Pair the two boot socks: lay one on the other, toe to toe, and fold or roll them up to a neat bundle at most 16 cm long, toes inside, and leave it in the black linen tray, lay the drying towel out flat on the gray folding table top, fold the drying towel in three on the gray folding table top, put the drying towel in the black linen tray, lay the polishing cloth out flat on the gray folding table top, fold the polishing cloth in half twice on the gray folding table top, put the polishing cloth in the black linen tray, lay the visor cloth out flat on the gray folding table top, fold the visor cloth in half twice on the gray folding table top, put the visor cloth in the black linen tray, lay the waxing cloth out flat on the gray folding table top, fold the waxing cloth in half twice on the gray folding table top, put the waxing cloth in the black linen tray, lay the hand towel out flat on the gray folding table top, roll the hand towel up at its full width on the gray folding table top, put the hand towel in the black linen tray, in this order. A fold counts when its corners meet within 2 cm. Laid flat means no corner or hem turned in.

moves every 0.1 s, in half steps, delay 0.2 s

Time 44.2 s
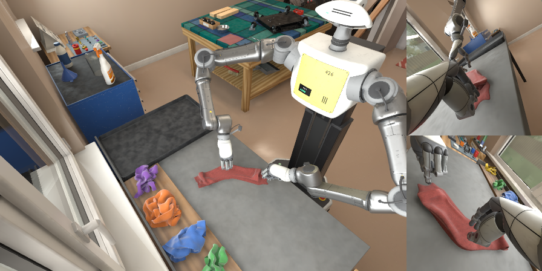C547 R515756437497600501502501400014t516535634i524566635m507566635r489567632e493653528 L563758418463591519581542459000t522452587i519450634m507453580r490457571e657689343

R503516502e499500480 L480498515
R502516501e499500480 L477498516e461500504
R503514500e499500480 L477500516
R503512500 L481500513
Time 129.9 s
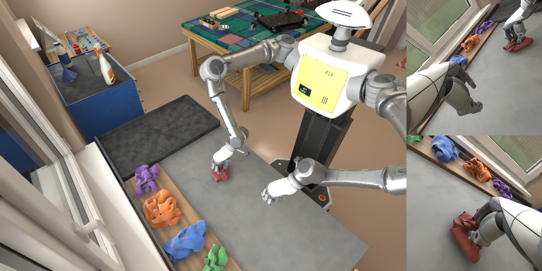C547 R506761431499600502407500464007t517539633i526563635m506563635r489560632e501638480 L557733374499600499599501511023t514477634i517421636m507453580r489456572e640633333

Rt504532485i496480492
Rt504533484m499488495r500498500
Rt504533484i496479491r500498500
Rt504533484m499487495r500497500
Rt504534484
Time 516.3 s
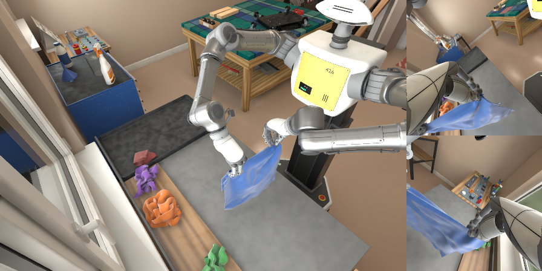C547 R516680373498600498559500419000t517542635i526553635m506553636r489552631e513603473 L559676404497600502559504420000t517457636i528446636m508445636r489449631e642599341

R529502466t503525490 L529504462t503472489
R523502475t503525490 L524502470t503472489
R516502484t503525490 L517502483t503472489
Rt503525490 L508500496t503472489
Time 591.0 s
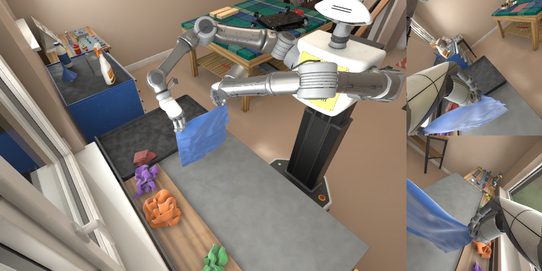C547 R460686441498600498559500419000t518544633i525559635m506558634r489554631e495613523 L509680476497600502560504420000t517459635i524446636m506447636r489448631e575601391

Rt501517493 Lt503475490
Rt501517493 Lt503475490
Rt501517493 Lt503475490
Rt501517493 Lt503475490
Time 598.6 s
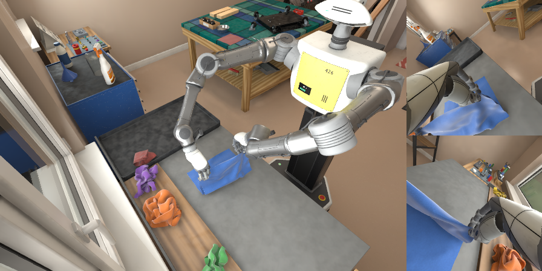C547 R483736409499600497556498417000t518544633i525559635m506558634r489554631e495643498 L533731442499600500557501418000t517459635i524446636m506447636r489448631e584628365

R490516518495500497500t501517493 L491520520495500497500t503475490
R492514519495500497500t501517493 L491520520492500497500t503475490
R492516519492500497500t501517493 L491518520492500497500t503475490
R492518519492500497500t501517493 L492518521492500497500t503475490
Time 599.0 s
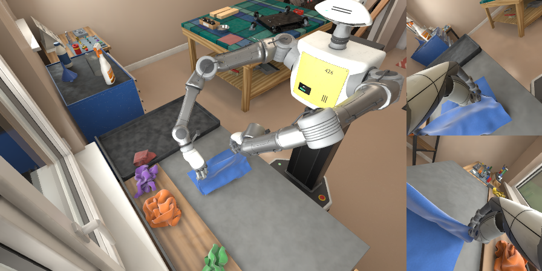C547 R480740413502600493556493417000t518545633i525559635m506558634r489554631e494648501 L530735446501600497557497418000t517459635i524446636m506447636r489448631e578629372

R492518519493500495500t501517493 L491518520492500497500t503475490
R493516517493500495500t501517493 L491518520493500495500t503475490
R490518518493500495500t501517493 L491518520495500497500t503475490
R490516518493500495500t501517493 L492518519494500498500t503475490
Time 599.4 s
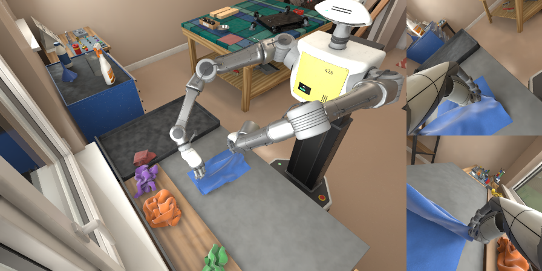C547 R478744416505599488555487418000t518545633i525559635m506558634r489554631e494654505 L528740451505599491556490418000t517459635i524446636m506447636r489448631e573629382

R492516519493500495500t501517493 L492518519492500497500t503475490
R493516520492500497500t501517493 L491516520492500497500t503475490
R492516519492500497500t501517493 L489516519492500497500t503475490
R492516519493500495500t501517493 L489518519493500495500t503475490e488530528
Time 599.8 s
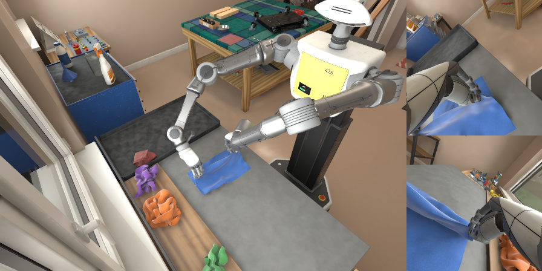C547 R475748420509598483555481419000t518545633i525559635m506558634r489554631e495660508 L525744455508599486556484419000t517459635i524446636m506447636r489448631e569631389

R491514516493500495500t501516493 L491518520493500495500t503475490
R493516517495500497500t501516493 L491520520492500497500t503476490
R492518521493500495500t501516493 L492520519492500497500t503476490
R492516521492500497500t501516493 L491516520492500497500t503475490
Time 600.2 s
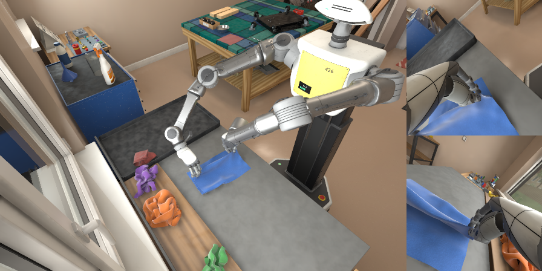C547 R473752423512597478554475420000t518545633i525559635m506558634r489554631e496666509 L522748459512598481555478419000t517459635i524446636m506447636r489448631e565635396

R493518520492500497500t501516493 L489514519492500497500t503475490
R491516516493500495500t501516493 L489516519492500497500t503475490e495534528
R493516517493500495500t501516493 L491518520493500495500t503476490e497548522
R493514517493500495500t501516493 L491518520493500495500t503476490e499548522
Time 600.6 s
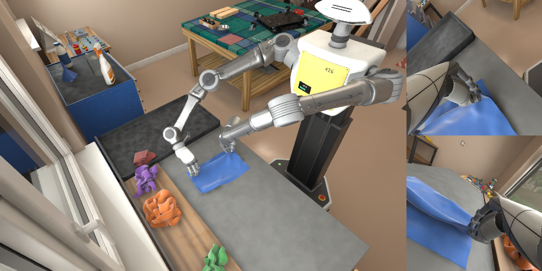C547 R471756427515595472554469422000t518545633i525559635m506558634r489554631e498672510 L519752463515596476554472421000t517459635i524446636m506447636r489448631e563638405

R492516521493502495500t501516493 L491516520492500497500t503476490e499546526
R492524529495502494500t501516493e533556464 L489516522492500497500t503475490e500548527
R493522527495502494500t501516493e540564450 L489516522492500497500t503475490e502552528
R498504510492498497500t501516493 L492512519492500497500t503475490
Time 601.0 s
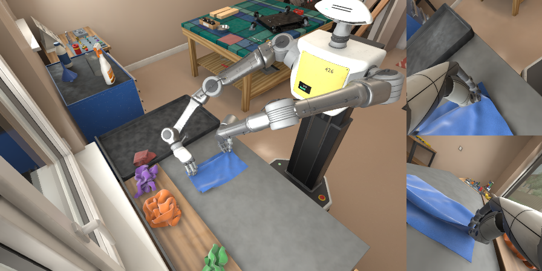C547 R468760431519593468551462423000t518545633i525559635m506558634r489554631e502680508 L517757467518594471553466423000t517459635i524446636m506447636r489448631e562647410

R502494504t501516493e517520473 L494508513t503476490
R503496510497500500500t501516493 L497504508498500499500t503476490e504526512
Rt501516493 Lt503476490
Rt501516493 Lt503475490
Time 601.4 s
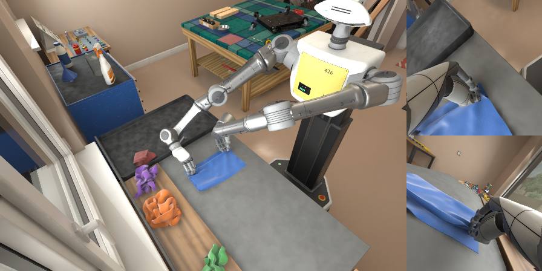C547 R466763434522591464551458425000t518545632i525559635m506558634r489554631e507688502 L514759470521592467552461424000t517459635i524446636m506447636r489448631e562654415

R509494501502500501500t501516493 Lt503475490
Rt501516493 L503498500499500502500t503475490
Rt501516494 Lt503476490
R507492505502500501500t501516494e496490499 L502494501502500501500t503476490
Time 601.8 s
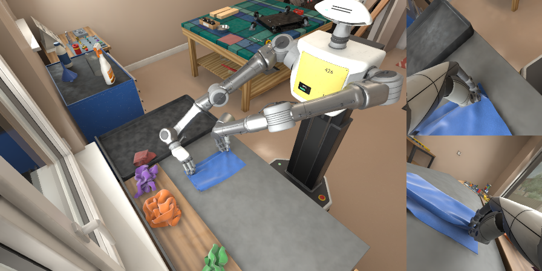C547 R465763434522591464551458425000t518545632i525559635m506558634r489554631e507688501 L514760471521592467552461424000t517459635i524446636m506447636r489448631e563655416

R505490506503500502500t501516493 L500488503503500502500t503476490e504512488
R507486507506500502500t501516493e488484516 L502486504505500503500t503475490
R504482508505500503500t501516493e490494525 L502488504505500503500t503475490
R499482512504502505500t501516493e492492521 L499490504505500503500t503475490e505514486
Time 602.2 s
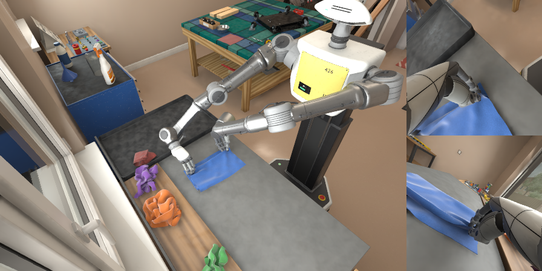C547 R465762435521591465551459424000t518545633i525559635m506558634r489554631e506685501 L514758471520593468553463424000t517459635i524446636m506447636r489448631e563655415

R502486511505500503500t501516493 L501494506505500503500t503475490
R505492511503500502500t501516493 L501500506t503475490e507524493
R505498511503500502500t501516493 L498502506503500502500t503475490
R501500513t501516493 L497504508503500502500t503475490
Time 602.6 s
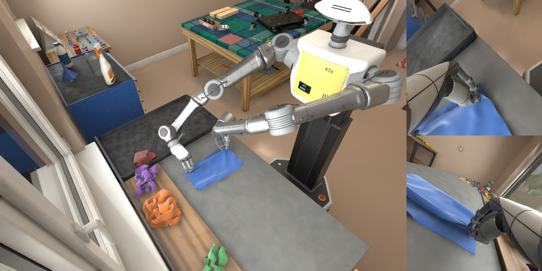C547 R464760436519593468552463423000t518545633i525559635m506558634r489554631e503682506 L513757472518594471553466422000t517459635i524446636m506447636r489448631e563656412

R501502513503500502500t501516493 L497504508t503475490e507528500
R503504510t501516493 L498506506502500501500t503475490
R504500508t501516493 L500504503502500501500t503475490
Rt501516493 Lt503475490
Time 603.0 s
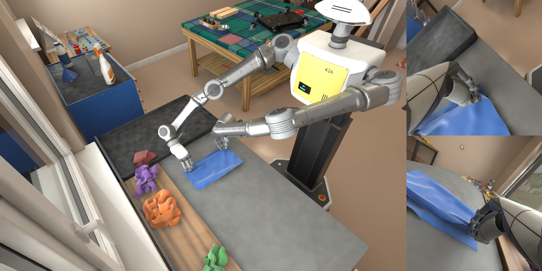C547 R462762439517594470553466422000t518545633i525559635m506558634r489554631e503682506 L512759474517595473554468422000t517459635i524446636m506447636r489448631e564660412

Rt501516493 Lt503475490
Rt501516493 Lt503475490
Rt501516493 Lt503475490
Rt501516493 Lt503475490
Rt501516493 Lt503475490
R509492501502500501500t501516493 L503494500502500501500t503475490e505512493
R509486501503500502500t501516493 L503488500503500502500t503475490
